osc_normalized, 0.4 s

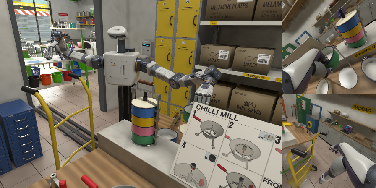R 385 -384 420, 20 36 -91, 98 -4 20, 96, tips 15 -12 123, 21 106 124, 4 106 125, -13 107 122, -28 104 102. L 637 616 253, 25 -10 -96, -90 34 -27, 0, tips 16 -38 124, 21 -52 126, 4 -50 123, -12 -51 122, -27 -60 109. Base. Camera 1531 521 638, -92 -21 -34, -23 97 2

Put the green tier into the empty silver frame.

[0.000, 0.000, 0.000, 0.000, 0.000, 0.000, -1.00, 0.000, 0.000, 0.000, 0.000, 0.000, 0.000, 0.000, 0.000, 0.000, 0.000, 0.000, 0.000, 0.000, 0.000, 0.000, -0.004, -0.003, -0.356, -0.013, 0.004, 0.015, 1.00, 0.000, 0.000, 0.000, 0.000, 0.000, 0.000, 0.000, 0.000, 0.000, 0.000, 0.000, 0.000, 0.000, 0.000, 0.000, 0.000, 0.000, 0.000]
